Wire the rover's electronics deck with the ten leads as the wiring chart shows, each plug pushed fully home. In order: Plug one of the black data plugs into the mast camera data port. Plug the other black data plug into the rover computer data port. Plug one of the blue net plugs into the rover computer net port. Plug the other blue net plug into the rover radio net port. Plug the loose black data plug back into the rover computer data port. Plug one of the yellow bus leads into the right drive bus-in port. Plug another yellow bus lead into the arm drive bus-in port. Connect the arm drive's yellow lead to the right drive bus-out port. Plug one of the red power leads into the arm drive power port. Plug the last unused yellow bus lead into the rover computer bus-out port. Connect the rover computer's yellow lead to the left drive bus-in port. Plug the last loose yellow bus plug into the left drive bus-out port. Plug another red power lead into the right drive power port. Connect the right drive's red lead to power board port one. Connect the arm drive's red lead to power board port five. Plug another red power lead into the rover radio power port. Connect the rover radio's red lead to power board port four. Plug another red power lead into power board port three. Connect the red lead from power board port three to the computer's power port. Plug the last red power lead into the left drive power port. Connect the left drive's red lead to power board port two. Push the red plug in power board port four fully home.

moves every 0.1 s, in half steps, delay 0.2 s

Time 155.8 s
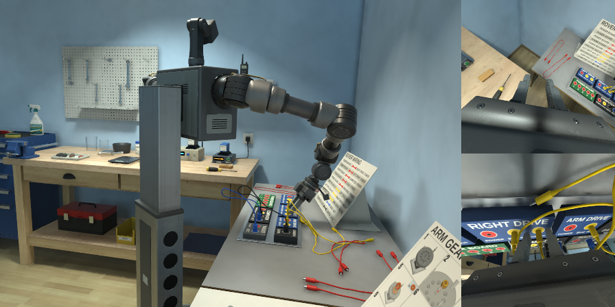C509 R566618580443582496506500400030e600518538 L494526726569571516523500403032e388484728

R508492501
R516480502
R532456505
R542436506
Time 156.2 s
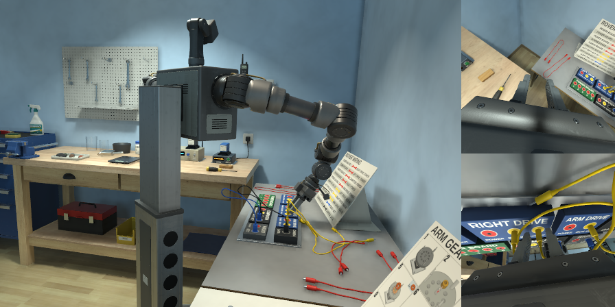C509 R567617580443582496506500400030e600518537 L494526726569571516522500403032e388484728

R547428504
R542432502500500500500
R530442500502500501500
R515448499504498501500
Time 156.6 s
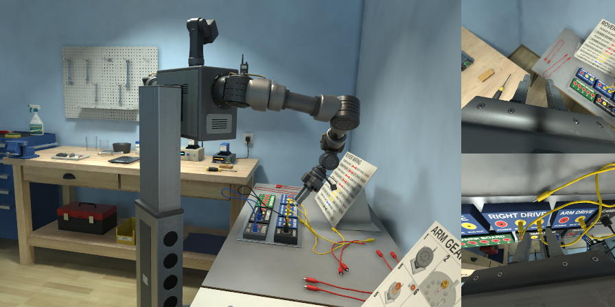C509 R575606581443582497506500400030e601510536 L494526726569571516523500403032e388484728

R506432496510498501500
R505406498518496502500
R515382493537492502500e492436408
R528372486558488499500e476438375
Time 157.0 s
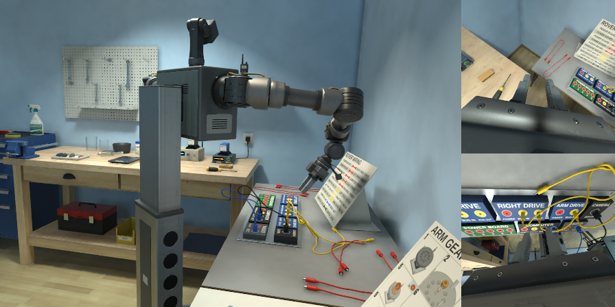C509 R578593581442582500506505400030e602503532 L495526726569571516522500403032e388484728

R555392469579482487500
R577422444590478474500
R597458415587476458500
R602480396574476447500
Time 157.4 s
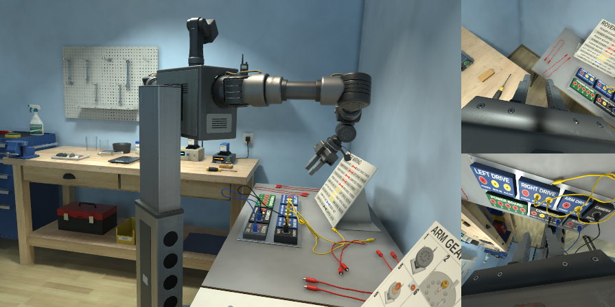C509 R585572578445579527517542411030e598492510 L494526726569571516522500403032e388483728

R603494386557478439500
R597502381546478436500
R590510377535476432500
R578520373524476432500
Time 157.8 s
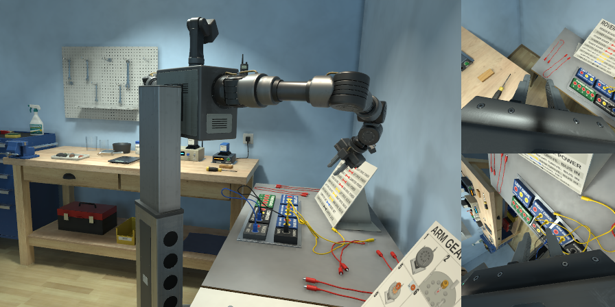C509 R605568558465575556548566442030e584494483 L495525725569571516522500403032e388484728

R576530368516476431500
R577538366510474434500
R569552369503474436500
R555568384500474441500e482512485
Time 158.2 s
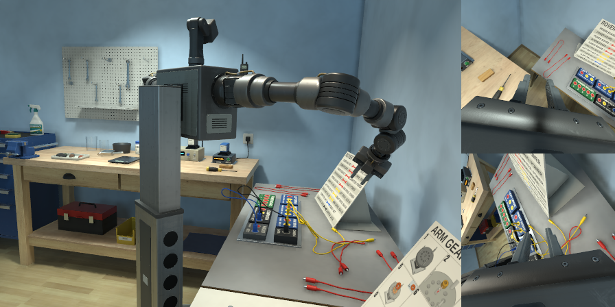C509 R620571534489575565581545462030e571496469 L494526726569571516522500403032e387484728

R539594408496480452500e496516499
R529614430494484462500
R517622451494488475500
R510618465496492482500
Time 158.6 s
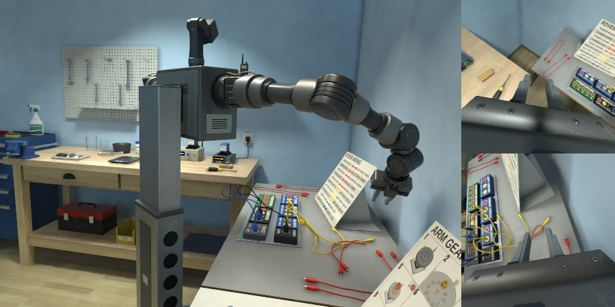C509 R630586513506576565596512477030e568498466 L494526726569571516522500403032e388484728

R505608480498494489500e540550548
R501596490498496493500e532570543
R497574497e517560531
R496548501e508542520
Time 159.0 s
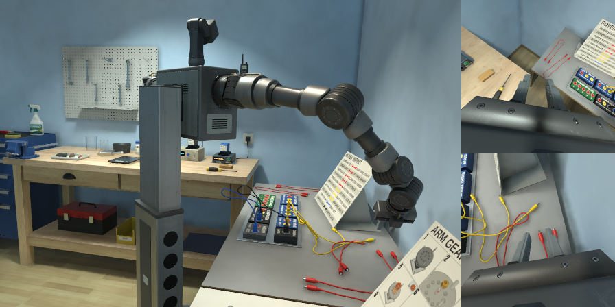C509 R633606506511577563598501483030e575504474 L495526726569571516522500403032e388484728

Re505516510
R499506504
R499502504
hold
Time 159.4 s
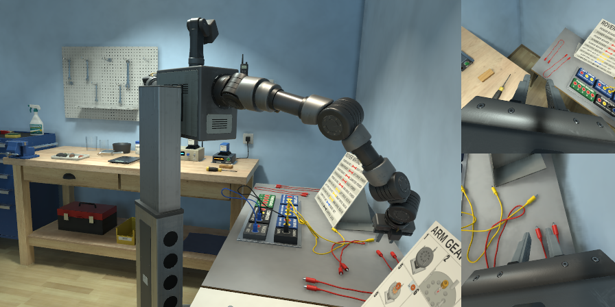C509 R632614505511577563599500483030e578513478 L494526726569571516522500403032e388484728

hold
R499510508500490500500
R498522516500480500500
R502538520500478500500
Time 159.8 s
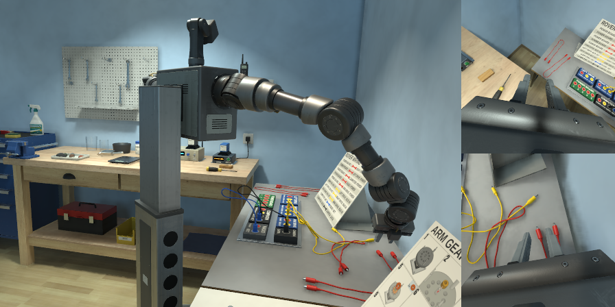C509 R632615506510577563599500484030e578513479 L494525726569571516522500403032e388484728

R504548518500482500500
R500554511
R498550506500494500500
R498538499
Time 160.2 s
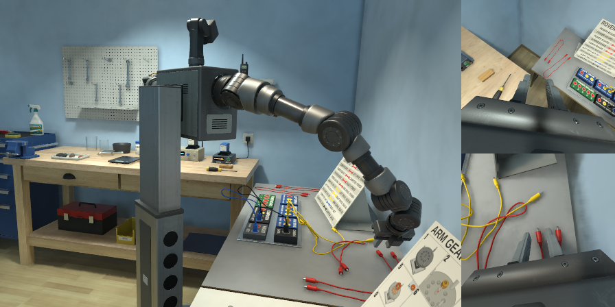C509 R633622509503577564600500496030e580522485 L495526726569571516522500403032e388484728

R500526500
hold
hold
R500508500500500500500
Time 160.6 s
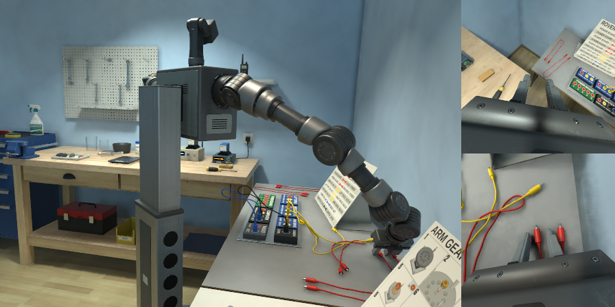C509 R632628509502576564600500498030e578534490 L494525726569571516523500403032e388484728

hold
hold
hold
R500508500498500499470
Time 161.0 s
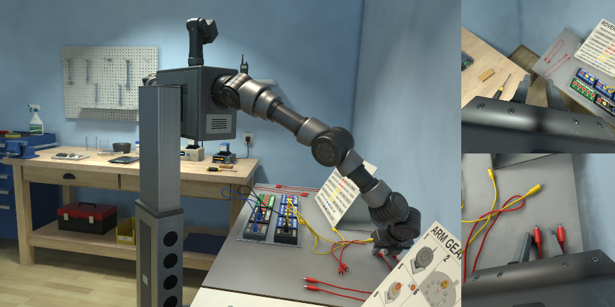C509 R632628509502576565600500498030e578534490 L494526726569571516522500403032e388484728

hold
hold
hold
R506508500
hold
